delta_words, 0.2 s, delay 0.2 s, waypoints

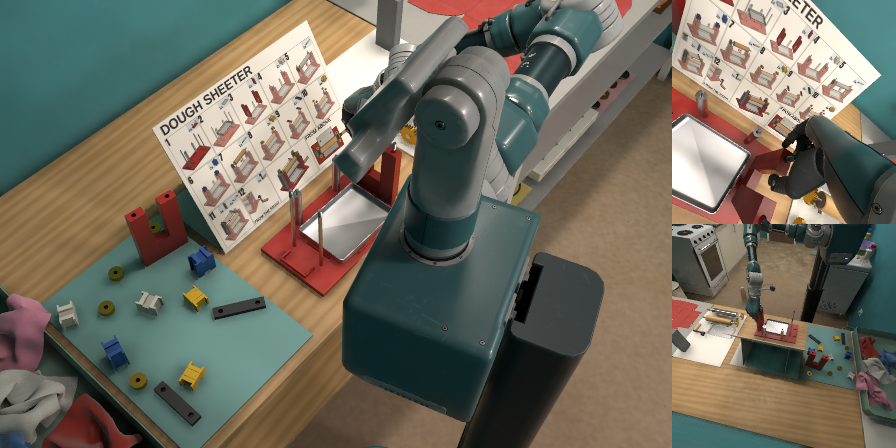R 61 1066 1025, 11 99 -12, -75 16 64, 29, tips 15 17 124, 15 76 125, 6 44 74, -10 40 66, -21 39 59. Base. Camera 1220, 0 80 60, 100 0 0

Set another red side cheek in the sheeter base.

R right 2 up 47 near 4 ccw 1 close 1t500499500i500500500m500500501r500500499l500500500 B500500500
